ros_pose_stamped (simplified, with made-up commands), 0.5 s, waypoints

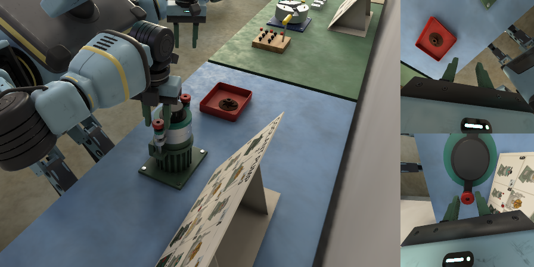R 414 -93 202, 0 0 -100, 95 31 0, 36. L 316 212 260, -2 0 -100, -84 -54 2, 42. Base. Camera 793 -614 707, -34 68 -65, 88 47 3
right_pose: {position: {x: 0.4141, y: -0.0935, z: 0.2021}, orientation: {x: 0.589, y: 0.808, z: 0.002, w: 0.001}}
right_gripper: {position: 0.0361}
left_pose: {position: {x: 0.3157, y: 0.2117, z: 0.2595}, orientation: {x: 0.876, y: -0.481, z: -0.006, w: 0.006}}
left_gripper: {position: 0.0417}
base: {forward: 0.0000, left: 0.0000, turn_left: 0.000}

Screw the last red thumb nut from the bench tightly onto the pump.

right_pose: {position: {x: 0.4146, y: -0.0932, z: 0.2023}, orientation: {x: 0.072, y: 0.997, z: -0.001, w: 0.000}}
left_pose: {position: {x: 0.3157, y: 0.2118, z: 0.2596}, orientation: {x: 0.876, y: -0.481, z: -0.006, w: 0.006}}
base: {forward: 0.0000, left: -0.0001, turn_left: 0.000}
